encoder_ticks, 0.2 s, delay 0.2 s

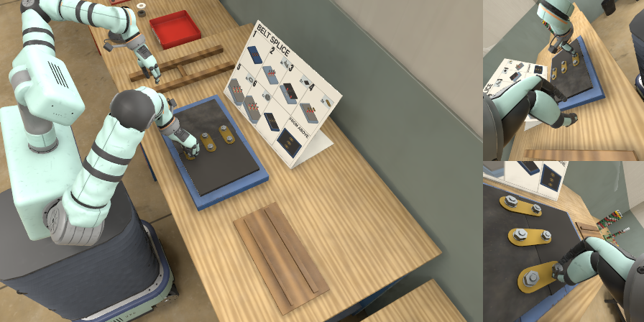R joints 153 21 -125 110 136 -81 173, 443 -33 908, 0 0 -100, 55 -83 0, 6, tips 12 27 104, 13 52 105, 6 38 52. L joints 119 106 -93 125 143 -64 -10, 426 247 1000, 0 -1 -100, -43 90 -1, 17, tips 13 -19 104, 13 -60 105, 5 -37 62. Torso joints 155. Base. Camera 287 -716 1887, 25 50 -83, 90 -44 0
3783,2284,629,3295,3595,1128,4013,6,12,27,104,13,52,105,6,38,52,3400,3249,990,3475,3677,1325,1934,17,13,-19,104,13,-60,105,5,-37,62,155,0,0,2048

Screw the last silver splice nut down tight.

3797,2264,608,3277,3639,1136,4011,0,20,44,98,15,39,101,6,38,52,3400,3248,990,3474,3678,1325,1933,17,13,-18,104,13,-60,105,5,-36,62,155,0,0,2048
